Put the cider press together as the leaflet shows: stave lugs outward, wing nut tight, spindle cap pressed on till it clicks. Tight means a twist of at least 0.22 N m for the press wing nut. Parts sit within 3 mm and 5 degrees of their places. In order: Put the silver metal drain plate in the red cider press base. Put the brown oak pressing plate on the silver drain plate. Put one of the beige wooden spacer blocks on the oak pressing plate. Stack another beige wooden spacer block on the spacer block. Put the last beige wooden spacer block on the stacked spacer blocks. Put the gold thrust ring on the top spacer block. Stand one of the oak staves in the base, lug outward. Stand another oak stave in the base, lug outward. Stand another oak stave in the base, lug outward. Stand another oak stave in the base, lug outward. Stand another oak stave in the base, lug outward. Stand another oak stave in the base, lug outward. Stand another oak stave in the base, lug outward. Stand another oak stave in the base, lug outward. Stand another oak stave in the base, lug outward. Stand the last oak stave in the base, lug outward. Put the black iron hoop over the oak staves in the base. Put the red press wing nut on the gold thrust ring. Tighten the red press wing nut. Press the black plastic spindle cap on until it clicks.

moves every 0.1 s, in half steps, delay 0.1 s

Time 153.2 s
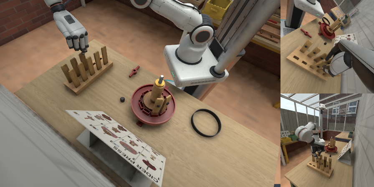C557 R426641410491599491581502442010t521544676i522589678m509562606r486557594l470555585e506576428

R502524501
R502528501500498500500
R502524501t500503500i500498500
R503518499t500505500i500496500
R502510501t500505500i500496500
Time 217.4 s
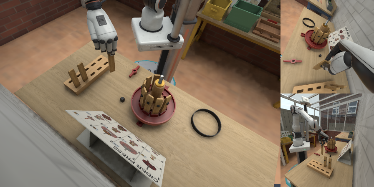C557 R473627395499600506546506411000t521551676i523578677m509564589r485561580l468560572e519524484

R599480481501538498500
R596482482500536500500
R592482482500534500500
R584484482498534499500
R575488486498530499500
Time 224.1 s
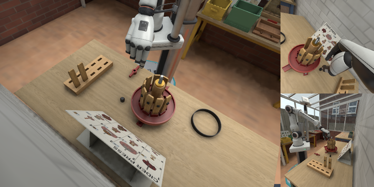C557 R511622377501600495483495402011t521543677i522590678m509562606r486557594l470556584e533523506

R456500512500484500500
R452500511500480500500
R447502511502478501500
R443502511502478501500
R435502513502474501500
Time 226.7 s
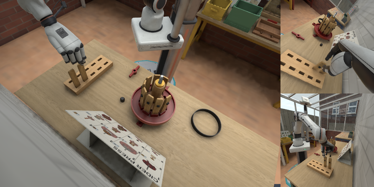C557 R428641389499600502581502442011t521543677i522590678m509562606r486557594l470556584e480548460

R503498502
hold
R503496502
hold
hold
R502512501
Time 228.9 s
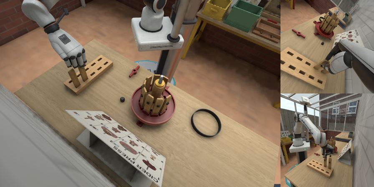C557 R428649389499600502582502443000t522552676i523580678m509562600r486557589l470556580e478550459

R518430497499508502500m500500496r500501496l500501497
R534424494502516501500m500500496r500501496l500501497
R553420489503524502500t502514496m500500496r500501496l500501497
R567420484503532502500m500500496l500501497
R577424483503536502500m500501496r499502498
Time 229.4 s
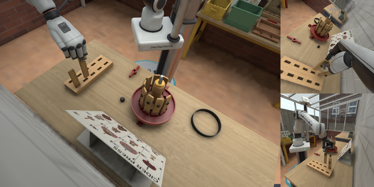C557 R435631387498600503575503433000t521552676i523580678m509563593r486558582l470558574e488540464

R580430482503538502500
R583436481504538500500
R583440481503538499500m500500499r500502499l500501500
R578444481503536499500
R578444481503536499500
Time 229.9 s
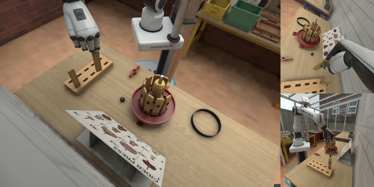C557 R457614382499600508547508412000t521553676i523580678m509564590r486560580l469559572e510527475

R579448479504538498500
R578450481505538496500
R579454479505536496500
R581458480503536495500
R582460478503536495500
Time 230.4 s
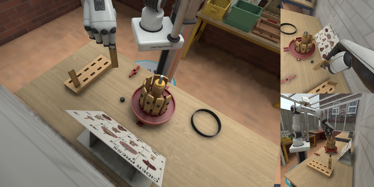C557 R479600376505599513513512402000t521553676i523580678m509564589r486561580l469560572e524523486

R580460477503538495500
R580464475501538494500
R579468476500536493500
R580472477500536493500
R579474476500536493500
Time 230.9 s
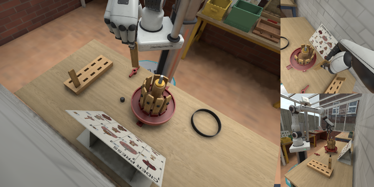C557 R501591370514598512479515403000t521553676i523580678m509564589r486561580l469560572e530522493

R579478476498538492500
R576484477498538492500
R573490478497536494500
R570498479496536495500
R568508479496536500500
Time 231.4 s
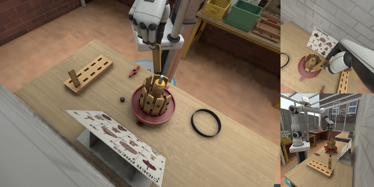C557 R523586363523597504448516416000t521553676i523580678m509564589r486561580l469560572e531522493

R568518479495538501500
R562530481495536504500
R557542482499536506500
R550558485501536510500
R543570490502534513500
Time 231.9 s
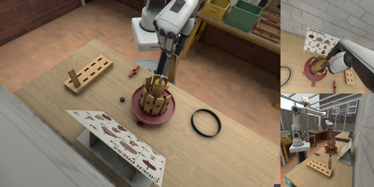C557 R541593357519598492422511439000t521553676i523580678m509564589r486561580l469560572e533523486

R536584498507532516500
R526592503512530516500
R516598505513528514500
R506590506511522513500
R501568505508512507500
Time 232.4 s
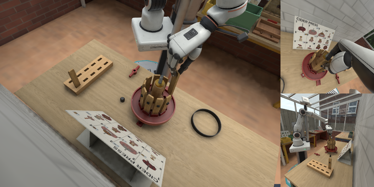C557 R550616355503600495406501465000t521553676i523580678m509564589r486561580l469560572e542528466

R500542504
R498518503
hold
hold
R496498502500500500500
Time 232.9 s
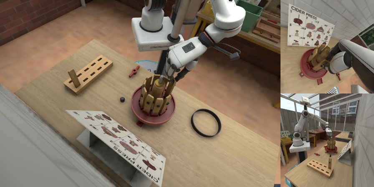C557 R550627356500600499404499470000t521553676i523580678m509564589r486561580l469560572e545531460

hold
R498502503497502501500
R500506504
R500510504498502499500
R498510503
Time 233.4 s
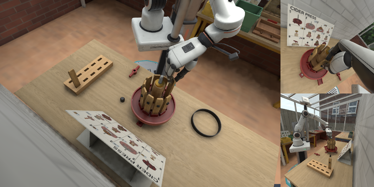C557 R550627356499600498404499471000t521553676i523580678m509564589r486561580l469560572e545531460

R496510502
R499508502
R499508502
R499508502499500502500
R499508502
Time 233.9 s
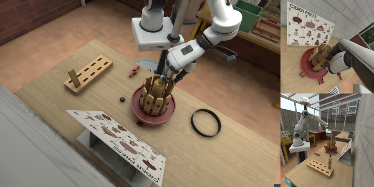C557 R550630356500600497404499472000t521553676i523580678m509564589r486561580l469560572e545531459

R501508503
R501508503
R499510502
R499510502
R499510502t502511497i501490497
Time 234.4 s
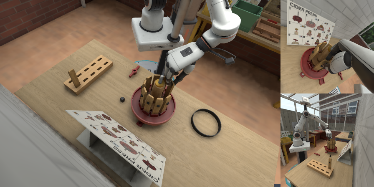C557 R551633356499600497404498472000t521553676i523580678m509564589r486561580l469560572e546532458

R498508503t501504499i501497499
R498508503t500499500i500501500
Rt500499500
Rt500498500i500501500
Rt500498500i499502500
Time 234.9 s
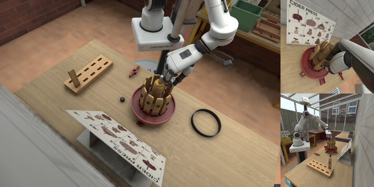C557 R550636356499600497404498472001t521551677i523582678m509564589r486561580l469560572e546532458

Rt500498500i499503500
Rm500500501r500500501l500500501
Rt500498500m500500503r500500504l500500504
R497500501i500501500m500498510r500499506l501497507
Ri500501500m500499506r500497508l502495506
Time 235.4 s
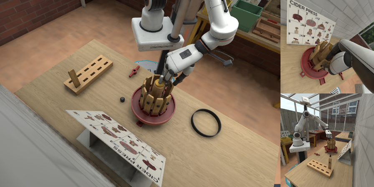C557 R551636356499600497404498472005t521548677i522585678m509563592r486561583l468559575e546532458

Rm499499510r500499504l501497505
R496498502r500500503l501499504
Rm500499505r500500503
Ri499502500m500500502l500500502
Rr500499502l500500501
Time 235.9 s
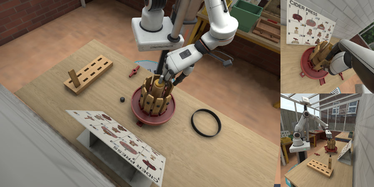C557 R550636356499600497404498472004t521547676i522585678m509561604r486559591l470555583e546532458

R499484502
R500458504r500499501
R490442522497492501500t500496500i499505500r500499501
R470444547496480502500m500500501r500499502l501500501
R449456560496470502500i499503500
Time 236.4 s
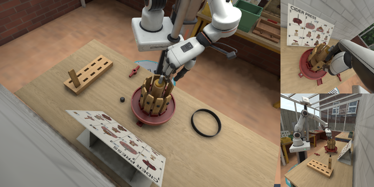C557 R549627359498600496406497467008t521545676i522588678m509562605r486557593l470555584e544530462

R438470552497464501500i500501500
R430482540500462500500
R427490529500464500500
R424494523499464502500
R423494520499464502500
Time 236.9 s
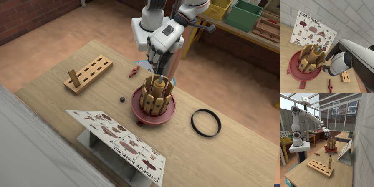C557 R529621371500600494424496435010t521543676i522589678m509562606r486557594l470555584e532522492

R423496517500464500500
R420498514500464500500
R426498512500466500500
R438496508498472499500
R443498506500476500500
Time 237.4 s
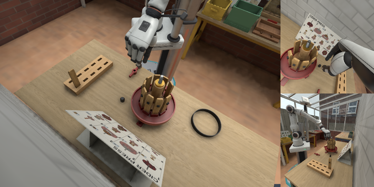C557 R511621375502600495448497415010t521543676i522589678m509562606r486557594l470555584e531523502

R449498505499478502500
R453498505499478502500
R455500506499480502500
R455500506500480500500
R455500506500480500500
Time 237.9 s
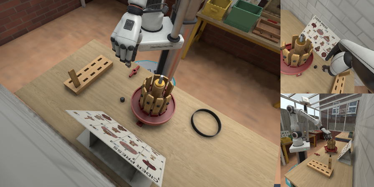C557 R497621376503600496466497406010t521543676i522589678m509562606r486557594l470555584e532522501

R453500505500478500500
R454502503500478500500
R451504504500478500500
R444502505499474502500
R439502506501470503500
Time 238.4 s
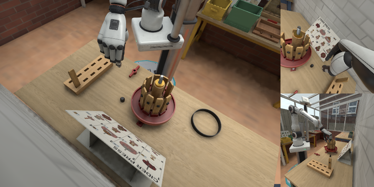C557 R484622376504600497487498401010t521543676i522589678m509562606r486557594l470555584e530522494

R431504504502466501500
R424506504502462501500
R424508504500462500500
R423508506502462501500
R424510504502464501500
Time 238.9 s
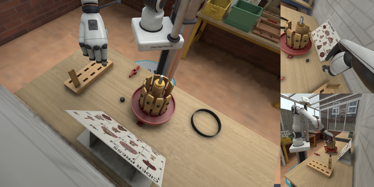C557 R464624377503600499521498402010t521543676i522589678m509562606r486557594l470555584e518525480

R421510505502464501500
R423512506502464501500
R425512505501462503500
R424516504501462503500
R424518504502464501500
